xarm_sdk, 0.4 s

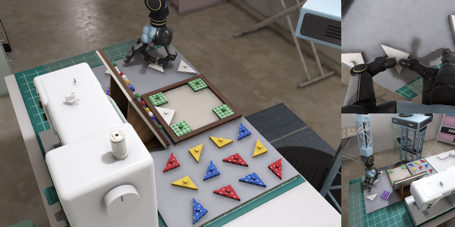R 703 88 37, 8 3 -100, 95 30 8, 6, tips 0 -17 158, 30 114 166, 0 12 160, -30 114 165. Camera 7 1019 863, 41 -60 -69, -84 -55 -2
arm.set_servo_cartesian([702.8, 87.7, 36.9, 175.3, -0.1, 107.7])
arm.set_gripper_position(32)
arm.move_thumb(0.0, -16.8, 157.9)
arm.move_index(30.3, 113.8, 165.5)
arm.move_middle(0.0, 12.2, 160.1)
arm.move_ring(-30.3, 114.4, 164.9)

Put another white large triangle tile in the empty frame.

arm.set_servo_cartesian([702.1, 86.4, 42.1, 175.3, -0.1, 107.7])
arm.set_gripper_position(0)
arm.move_thumb(0.0, -13.8, 156.4)
arm.move_index(30.3, 108.2, 168.5)
arm.move_middle(0.0, 8.2, 157.9)
arm.move_ring(-30.3, 109.3, 168.7)
